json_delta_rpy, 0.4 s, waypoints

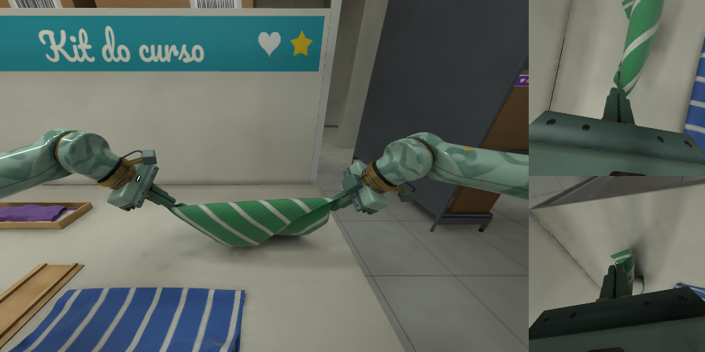R 644 -188 938, 41 42 -81, -90 1 -44, 2. L 644 255 948, 41 -42 -81, -89 -1 -45, 2. Base. Head 0 26. Camera 245 0 1220, 90 0 -44, 0 -100 0

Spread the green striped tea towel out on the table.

{"right": {"position": {"x": -49.8, "y": 0.0, "z": -48.6}, "rotation": {"roll": 0.0, "pitch": 2.6, "yaw": 0.2}, "grip": 0.01}, "left": {"position": {"x": -51.6, "y": 1.4, "z": -48.2}, "rotation": {"roll": 0.0, "pitch": 2.7, "yaw": 0.0}, "grip": 0.00}, "base": {"forward": 0.0, "left": -0.2, "turn_left": 0.0}, "head": {"pan": 0.0, "tilt": 0.1}}
